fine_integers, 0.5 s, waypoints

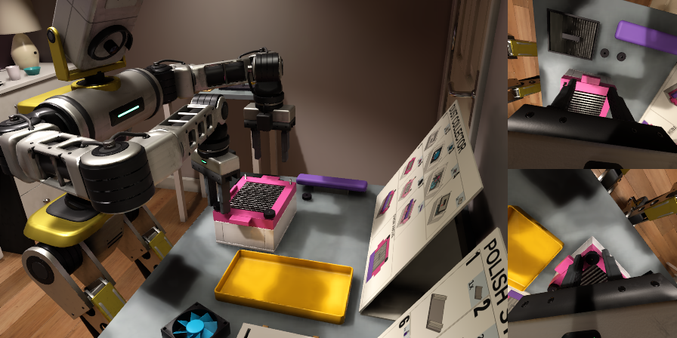R 325 -26 898, 0 1 -100, -87 49 1, 36. L 381 157 940, 0 0 -100, 100 1 0, 58. Base. Camera 710 -734 1351, -35 83 -43, 93 36 -6
32478,-2565,89788,-15892,27087,102,3574,38102,15656,94014,-22088,-22327,-21,5765,0,0,0

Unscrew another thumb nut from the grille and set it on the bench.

32471,-2559,89784,-15910,27077,103,2828,38084,15630,94038,-22088,-22327,-22,5766,-11,-1,1
